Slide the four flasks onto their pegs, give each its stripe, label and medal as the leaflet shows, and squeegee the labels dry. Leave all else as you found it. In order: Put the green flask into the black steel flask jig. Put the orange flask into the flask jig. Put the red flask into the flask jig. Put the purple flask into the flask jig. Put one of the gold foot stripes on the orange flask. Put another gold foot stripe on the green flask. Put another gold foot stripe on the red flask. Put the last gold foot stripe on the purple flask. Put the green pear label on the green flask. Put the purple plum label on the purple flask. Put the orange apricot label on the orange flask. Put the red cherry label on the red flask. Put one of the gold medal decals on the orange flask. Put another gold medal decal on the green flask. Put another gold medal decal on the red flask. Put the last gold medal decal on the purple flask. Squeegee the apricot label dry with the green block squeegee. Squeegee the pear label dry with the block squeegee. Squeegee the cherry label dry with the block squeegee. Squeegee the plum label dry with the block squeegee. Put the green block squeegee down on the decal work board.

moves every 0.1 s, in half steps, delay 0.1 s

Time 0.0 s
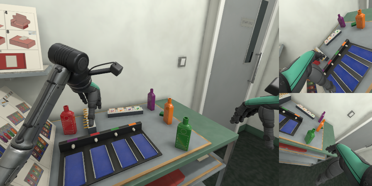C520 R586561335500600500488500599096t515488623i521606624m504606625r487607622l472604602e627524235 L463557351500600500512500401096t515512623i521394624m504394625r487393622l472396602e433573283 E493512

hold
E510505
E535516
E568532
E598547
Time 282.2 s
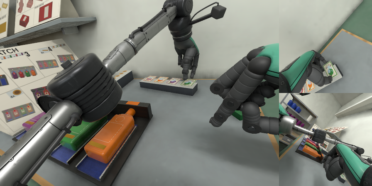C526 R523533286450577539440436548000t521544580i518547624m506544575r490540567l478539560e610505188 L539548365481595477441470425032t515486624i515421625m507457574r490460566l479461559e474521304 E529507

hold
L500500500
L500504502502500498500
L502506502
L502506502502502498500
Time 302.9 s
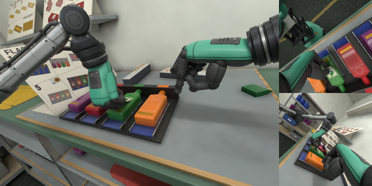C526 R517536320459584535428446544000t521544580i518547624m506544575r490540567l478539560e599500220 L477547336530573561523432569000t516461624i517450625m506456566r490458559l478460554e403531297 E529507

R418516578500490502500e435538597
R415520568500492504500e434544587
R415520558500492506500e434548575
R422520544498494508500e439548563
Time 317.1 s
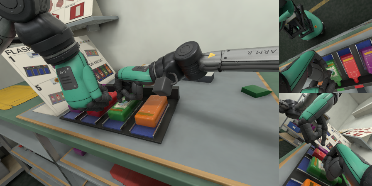C526 R480546336448582526427442536000t521544580i518547624m506544575r490540567l478539560e575517253 L470536325522559577506420560005t515467624i515439625m507456574r490460566l479461559e396530291 E529507

R549472478 L512498503504480496500t500516500i500484500
R559474475 L514498505506476494500
R569480473 L516496507508470494500
R573488474 L518496509508466494500
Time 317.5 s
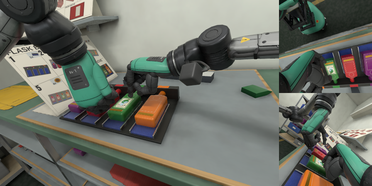C526 R491540331448581526427442536000t521544580i518547624m506544575r490540567l478539560e583514247 L472536327510556582494418556031t515484624i515422625m507456574r490460566l479461559e398529293 E529507

R577494476 L519496511508466494500e523484517
R577496476 L521496511506466492500
R575492474 L521494511504464490500
R575496472 L523498513502464490500
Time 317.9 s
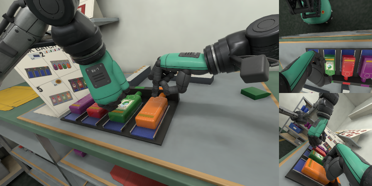C525 R508540326448581526427442536000t521544580i518547624m506544575r490540567l478539560e595515238 L476536330491552585476416548032t515486624i515421625m507456574r490460566l479461559e404527298 E529507

R577494474 L525496515502466490500e529484515
R577494474 L525496515501466488500e527478511
R575494476 L525494517497466486500e528476509
R569494477 L525494517495468486500
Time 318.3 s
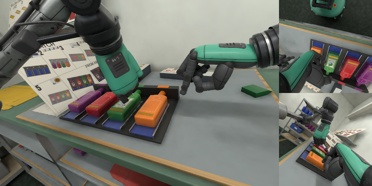C526 R524538318448581526427442536000t521544580i518547624m506544575r490540567l478539560e604516227 L481534332473553580457419539032t515486624i515421625m507456574r490460566l479461559e411522300 E529507

R563496479 L523496517495468486500
R557496481 L523498519495468484500
R549496482 L525498519493470484500
R539496484 L525498519493470484500
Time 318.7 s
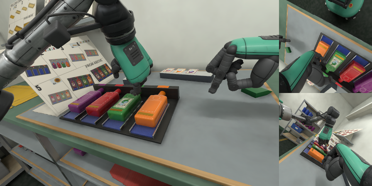C526 R537537314448581526427442536000t521544580i518547624m506544575r490540567l478539560e609519218 L486534336460561568439427530032t515486624i515421625m507456574r490460566l479461559e417519303 E529507

R531496487 L525498521493470482500
R520496493 L525498521493470482500
R510498496 L525498519493470482500
L525500521493470482500
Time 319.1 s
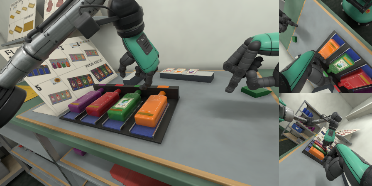C526 R543536311448581526427442536000t521544580i518547624m506544575r490540567l478539560e611520214 L491534340455571554425437519032t515486624i515421625m507456574r490460566l479461559e423519305 E529507

L527500521493470484500
L525502521491470484500e522494505
L525502523491470482500
L525500523493468482500
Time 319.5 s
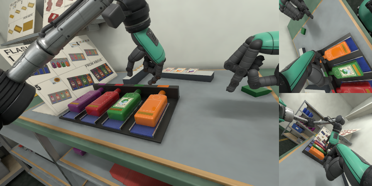C526 R543536311448582526427442536000t521544580i518547624m506544575r490540567l478539560e611519213 L497534343453580537414448504032t515486624i515421625m507456574r490460566l479461559e428518306 E529507

L527498523493468484500
L527500521491470484500
L527504523491470484500
L527506523493468486500
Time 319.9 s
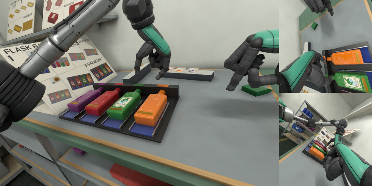C526 R543535311448582526427442536000t521544580i518547624m506544575r490540567l478539560e611519213 L503534347457588520410459487032t515486624i515421625m507456574r490460566l479461559e433518307 E529507

L527504523493468486500
L527502523493468486500
L527504523495466486500
L529506525495466488500e522496501
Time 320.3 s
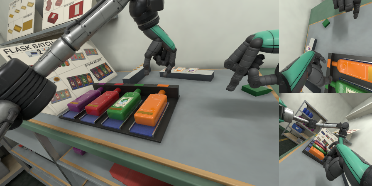C526 R543535311448582526427442536000t521544580i518547624m506544575r490540567l478539560e611519213 L510535352464593504412467467032t515486624i515421625m507456574r490460566l479461559e439518308 E529507

L529506525495468488500e526494501
L529506525495466490500e528496501
L529508523495466490500
L529512523496466492500
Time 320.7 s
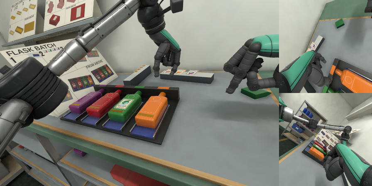C526 R543536311448582526427442536000t521544580i518547624m506544575r490540567l478539560e612520214 L517538357472596490421471446032t515486624i515421625m507456574r490460566l479461559e445518309 E529507

L527502523498468494500
L523502517498472496500
L519502515498478496500
L515504513498482496500
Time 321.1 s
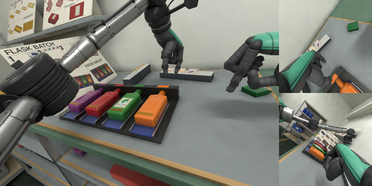C526 R543536311448582526427442536000t521544580i518547624m506544575r490540567l478539560e612520214 L523539361479596482434473430032t515486624i515421625m507456574r490460566l479461559e452518309 E529507

L513504511498484498500
L510502506500488498500
hold
L500498500500500500500
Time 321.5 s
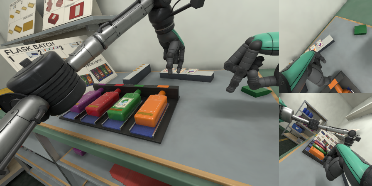C526 R543536311448582526427442536000t521544580i518547624m506544575r490540567l478539560e611520214 L526540363483596479441473424032t515486624i515421625m507456574r490460566l479461559e456518308 E529507

hold
hold
hold
B501500500
B506498500
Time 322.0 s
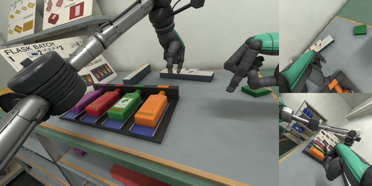C526 R543536311448582526427442536000t521544580i518547624m506544575r490540567l478539560e611520214 L526540363483596479440473424032t515486624i515421625m507456574r490460566l479461559e456518308 E529507

B512496500
L504502502 B518495500
B522494500
B526492500
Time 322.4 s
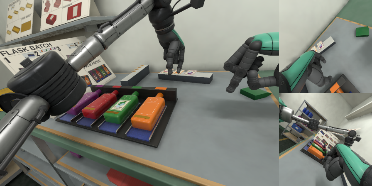C526 R543536311448582526427442536000t521544580i518547624m506544575r490540567l478539560e612520214 L526540363483596479440473424032t515486624i515421625m507456574r490460566l479461559e456518308 E529507

B529491500
B531491500
B530491500
B529491500
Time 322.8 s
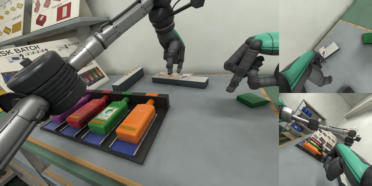C526 R543536311448582526427442536000t521544580i518547624m506544575r490540567l478539560e611520214 L526540363483596479440473424032t515486624i515421625m507456574r490460566l479461559e456518308 E529507

B526492500
B522494500
B517495500
B511497500
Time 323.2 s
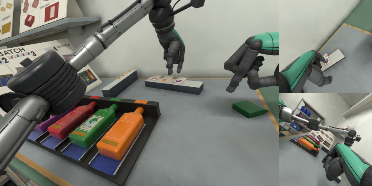C526 R543536311448581526427442536000t521544580i518547624m506544575r490540567l478539560e611520213 L526540363483596479440473424032t515486624i515421625m507456574r490460566l479461559e456517308 E529507

hold
hold
hold
hold
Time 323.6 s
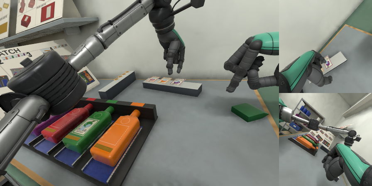C526 R543536311448582526427442536000t521544580i518547624m506544575r490540567l478539560e611520214 L526540363483596479440473424032t515486624i515421625m507456574r490460566l479461559e456517308 E529507

hold
hold
hold
hold
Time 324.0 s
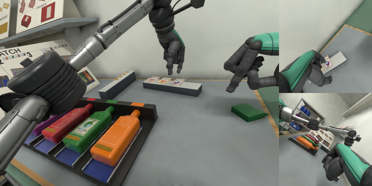C526 R543536311448582526427442536000t521544580i518547624m506544575r490540567l478539560e611520213 L526540363483596479440473424032t515486624i515421625m507456574r490460566l479461559e456518308 E529507

L502504506
R500500500 L505508516
L509512520
L513514523502500498500
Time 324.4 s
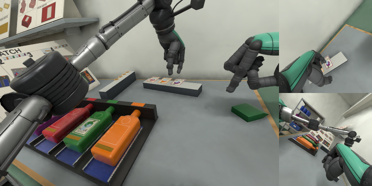C526 R543536311448582526427442536000t521544580i518547624m506544575r490540567l478539560e612520214 L526541365483596479440473424032t515486624i515421625m507456574r490460566l479461559e458518308 E529507

L513516527
L513516529
L513518527
L511520521
